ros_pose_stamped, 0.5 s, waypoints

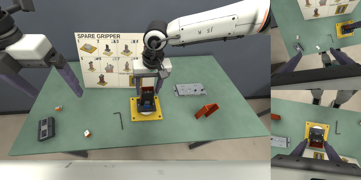R 436 -55 938, 0 0 -100, -7 100 0, 74. L 334 238 1079, 0 0 -100, 0 -100 0, 128. Base. Head 0 54. Camera 143 0 1356, 58 0 -81, 0 -100 0
right_pose: {position: {x: 0.4358, y: -0.0549, z: 0.9383}, orientation: {x: -0.036, y: 0.999, z: 0.001, w: 0.002}}
right_gripper: {position: 0.0742}
left_pose: {position: {x: 0.3335, y: 0.2378, z: 1.0787}, orientation: {x: -1.000, y: 0.000, z: -0.001, w: 0.000}}
left_gripper: {position: 0.1280}
base: {forward: 0.0000, left: 0.0000, turn_left: 0.000}
head: {pan: 0.001, tilt: 0.949}

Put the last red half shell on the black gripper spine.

right_pose: {position: {x: 0.4358, y: -0.0649, z: 0.9883}, orientation: {x: -0.036, y: 0.999, z: 0.001, w: 0.002}}
right_gripper: {position: 0.0772}
left_pose: {position: {x: 0.3344, y: 0.2378, z: 1.0784}, orientation: {x: -1.000, y: 0.000, z: -0.001, w: 0.000}}
base: {forward: 0.0001, left: 0.0001, turn_left: 0.000}
head: {pan: 0.002, tilt: 0.947}
